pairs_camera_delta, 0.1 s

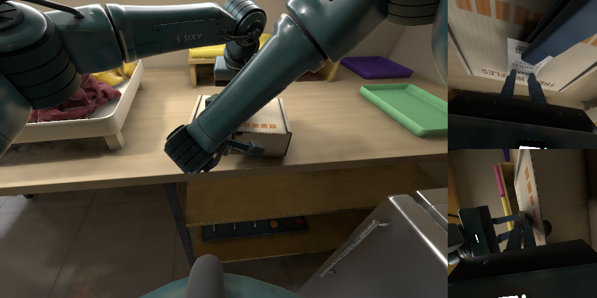R 34 -88 470, 41 -42 81, -1 88 47, 7. L 40 -130 523, 4 41 91, -100 -5 6, 26. Base. Head -4 42. Camera 342, 0 -74 -67

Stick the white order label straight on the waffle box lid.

R: position x=-1 y=+5 z=-5 rotation rx=-0.1 ry=+0.1 rz=+0.0 grip=+2 | L: position x=+0 y=+3 z=+4 rotation rx=-0.2 ry=+0.0 rz=+0.0 | base forward=+0 left=+0 turn_left=+0.0
